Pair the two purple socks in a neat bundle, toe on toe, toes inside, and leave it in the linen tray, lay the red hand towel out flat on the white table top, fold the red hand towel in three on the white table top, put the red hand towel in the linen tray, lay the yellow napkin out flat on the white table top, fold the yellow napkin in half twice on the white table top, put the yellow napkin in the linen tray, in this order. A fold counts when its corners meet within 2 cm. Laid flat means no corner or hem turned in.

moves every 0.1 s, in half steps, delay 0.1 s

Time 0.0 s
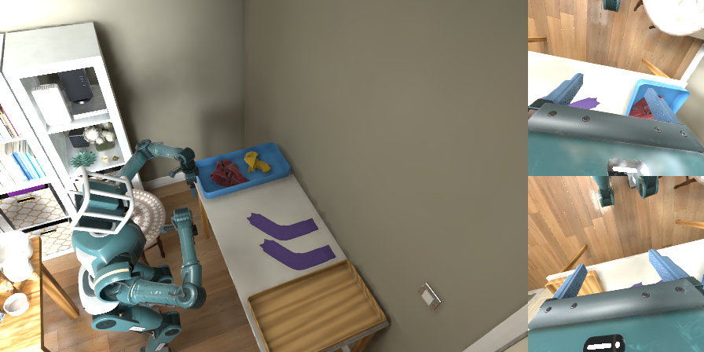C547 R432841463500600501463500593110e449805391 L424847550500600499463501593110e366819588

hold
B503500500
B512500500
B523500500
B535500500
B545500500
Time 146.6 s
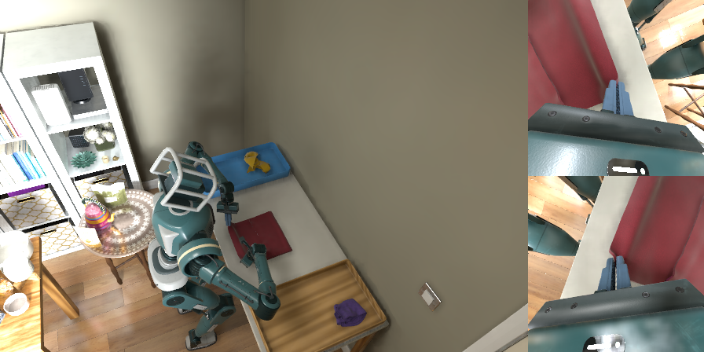C547 R493910491472590532554487583005e517842399 L469912540505590457402514516003e418849620

hold
hold
R507492504499504502500 L509492502500494503500
R515482507496512502500 L516482506500488503500
R527468512493518502500 L528468510500482506500
R533460517493524505500 L535460514502476510500
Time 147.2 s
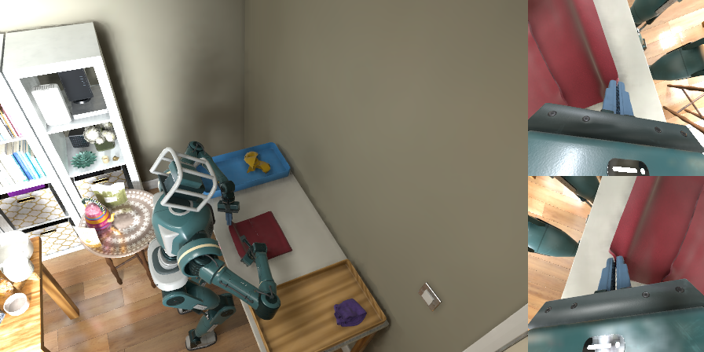C547 R494908491473591532557488582005e517841400 L471910541506590458402513513003e419849620

R540458521492528506500 L541458516502472510500
R541462519492528506500e511476517 L541464516502472510500
R541468519493524505500 L543468518501474508500
R540476518493522505500 L543472518501476508500
R540478518495522506500 L541478516499478507500
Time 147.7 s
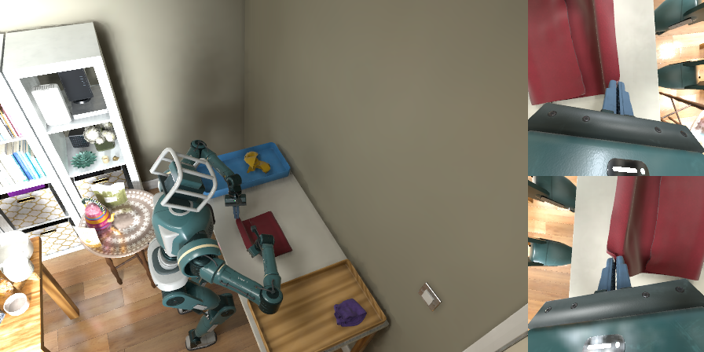C547 R505898496476592532574496567005e520835403 L481900545508592461401504489002e424846620

R541480519495524506500 L543482518498478509500
R543484521495524506500 L544486519498478509500
R543490521495522506500 L546490520499478507500
R546498520496522505500 L546498520499478507500e522494495
R547502519496522505500 L547504522499476507500
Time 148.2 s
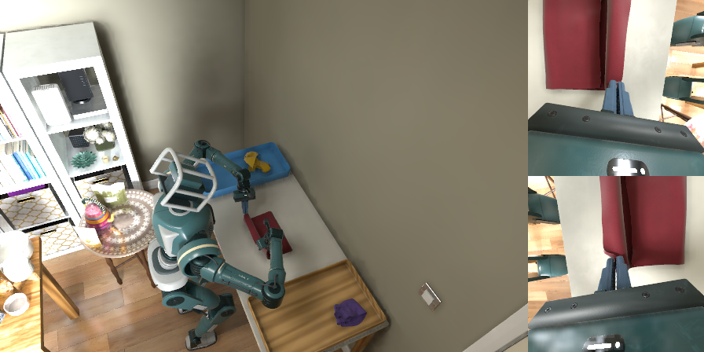C547 R516894501477592532586504550005e522834408 L492895550509592461405496470002e430845619

R549508520496522507500 L549508523496476507500
R549512520496522507500 L549512523496478507500
R547516522496522507500e508504525 L549514523496478507500
R546516520498522506500 L546516520498478506500
R544518519499524507500 L543518521498476506500
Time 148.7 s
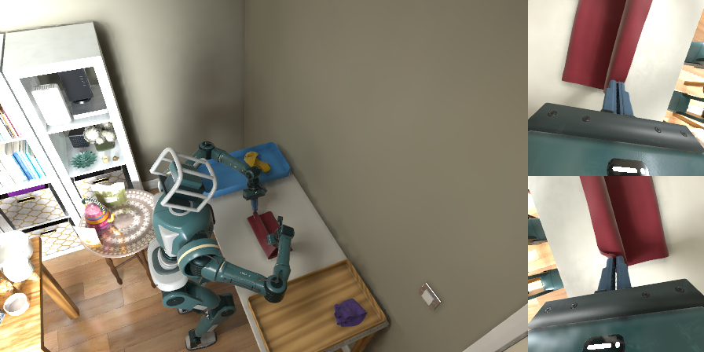C547 R529896506478592533594512531005e524835414 L505897555510591460413488451002e436845616

R540522518499524507500 L541522519496476507500
R538524517499522507500 L540522518495476506500
R538528514499522507500 L538526517495478506500
R535530514499522507500 L535530517495478506500
R534530513499524507500 L533532517495476506500
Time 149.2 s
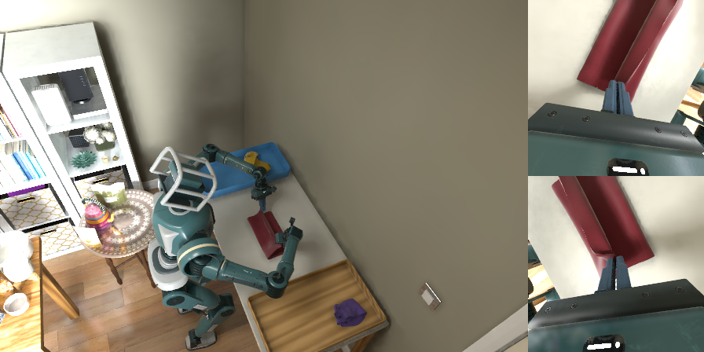C547 R540902511478590537598519511005e526839420 L516903560513590459426481435002e441848613

R531530513501526508500 L530532517495474506500
R531532510501526508500 L530532517493472505500
R531534510501526508500 L530534515493472505500
R528534510501526508500 L528534513493474505500
R521526510502522507500 L521526510495478503500
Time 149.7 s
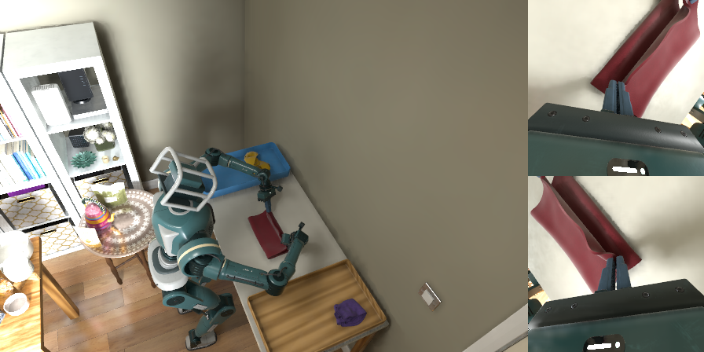C547 R548911514480589542596527489005e526844425 L524912564518589457444473421002e444852611

R515518507502516504500 L515518507496484502500
R509510502 L507508504497492500500
hold
R500500500500502500500
hold
